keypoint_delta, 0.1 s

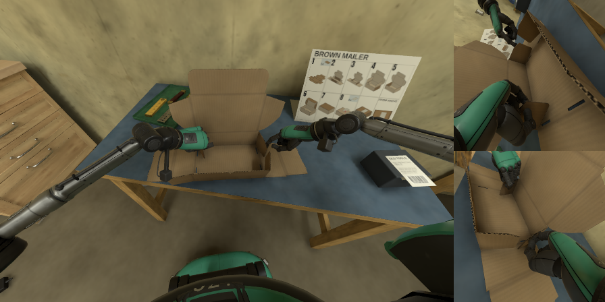R 206 426 347, -10 99 -3, -75 -6 65, 0, tips 33 78 95, 24 103 123, 5 40 64, -10 38 59, -22 37 54. L -90 437 369, -3 87 49, -97 9 -22, 0, tips 18 -42 101, 19 -57 107, 7 -45 62, -10 -43 56, -22 -42 51. Base. Head -9 43. Camera 1278, 1 77 63, 100 -2 0

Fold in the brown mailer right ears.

R465501491497500499504501506t500500500i505507497m500500500r500500500l500500500 L499519504498502495498502495t502484493i504519488m500501501r500500500l500500500
